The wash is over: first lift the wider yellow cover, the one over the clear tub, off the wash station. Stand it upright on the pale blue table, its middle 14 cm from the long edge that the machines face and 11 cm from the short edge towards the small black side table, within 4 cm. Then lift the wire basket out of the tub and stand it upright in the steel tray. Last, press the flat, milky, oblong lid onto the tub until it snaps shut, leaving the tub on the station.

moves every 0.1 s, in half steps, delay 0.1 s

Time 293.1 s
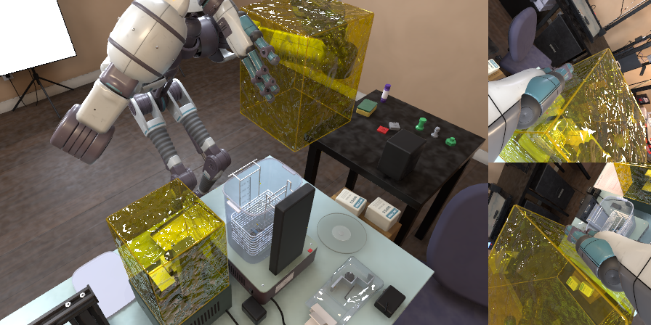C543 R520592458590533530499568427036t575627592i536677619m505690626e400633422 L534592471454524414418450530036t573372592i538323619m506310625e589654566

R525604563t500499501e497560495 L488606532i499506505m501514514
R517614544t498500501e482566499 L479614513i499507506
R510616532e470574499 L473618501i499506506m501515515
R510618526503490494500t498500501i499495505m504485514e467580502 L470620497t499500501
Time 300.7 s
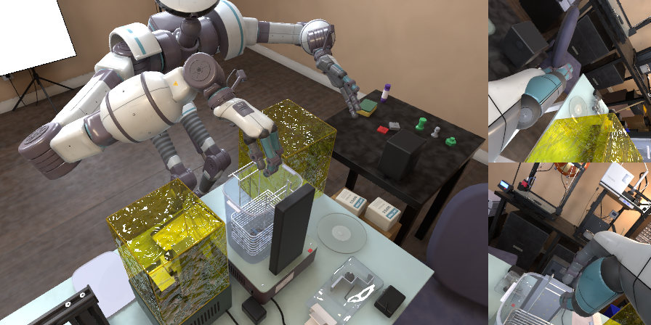C543 R510641403525593474561464429016t522540654i530576655m506576655e375647424 L568661513453526415418451530035t572372591i538323620m506311625e575676675

R523526474
R520522479498500500500
R517520483
R510512490
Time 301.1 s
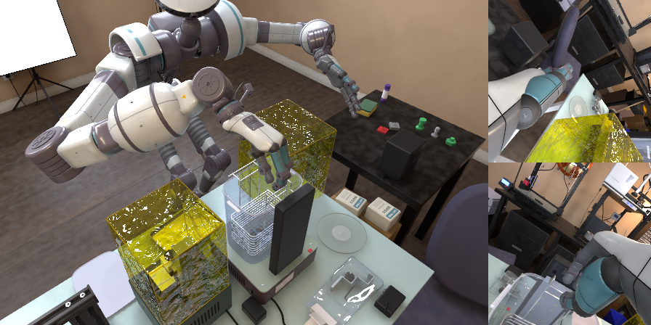C543 R515646398525593472562463431016t522540653i530576655m506576655e378650424 L568661513453526415418451530035t572372591i538323620m506311625e575676675

R503504494
hold
hold
R498512500
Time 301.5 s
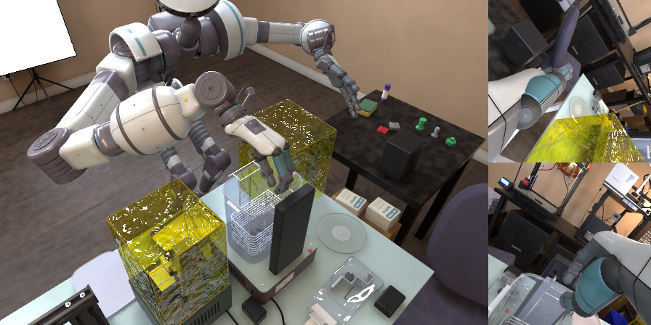C543 R516647397525593472562463431016t522540653i530576655m506576655e379651423 L568661513453526415418451530035t572372591i538323620m506311625e575676675

R498526498
R498532498e489508502
R498530500e489506502
R500526500e489506502
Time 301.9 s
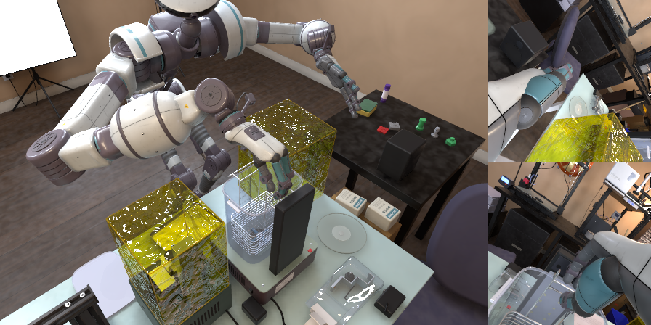C543 R515652396525593472562463431016t522540653i530576655m506576655e378652424 L568662513453526415418451530035t572372591i538323620m506311625e575676675

R500524500
R500514500
Rm500501500
hold
